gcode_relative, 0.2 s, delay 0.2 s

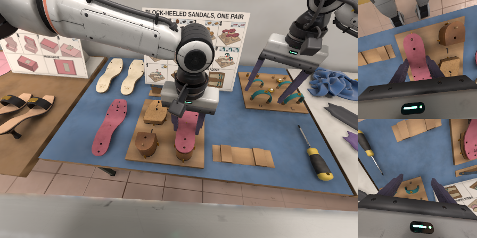R 501 -270 128, 0 0 -100, 50 87 0, 98. L 375 -10 78, 0 0 -100, 15 99 0, 58. Head 3 55. Camera 142 3 461, 57 3 -82, 5 -100 0

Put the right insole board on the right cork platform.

T2 G91 G1 X0.0 Y0.0 Z-4.3 A0.0 B0.0 C0.0 S53.1
